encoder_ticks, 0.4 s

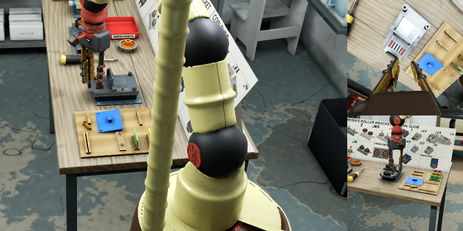R joints 2 30 21 80 -1 48 70, 686 -24 103, 0 -1 -100, -95 -31 0, 36. Torso joints 254. Base. Camera -681 656 1113, 65 -48 -60, -53 -84 10
2071,2388,2290,2962,2042,2594,2845,36,254,0,0,2048

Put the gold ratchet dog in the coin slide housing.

2052,2347,2312,3014,2047,2565,2669,36,254,0,0,2048
